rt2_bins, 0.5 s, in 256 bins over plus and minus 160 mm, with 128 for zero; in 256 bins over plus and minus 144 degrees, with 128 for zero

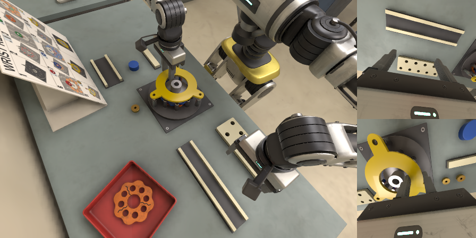R 352 5 93, 0 0 -100, 11 -99 0, 32. L 324 400 132, 0 0 -100, 12 -99 0, 99. Base. Camera 547 384 566, -27 -37 -89, -89 45 8

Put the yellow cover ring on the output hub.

0 128 128 118 128 128 128 254 128 128 128 128 128 128 24 128 128 128
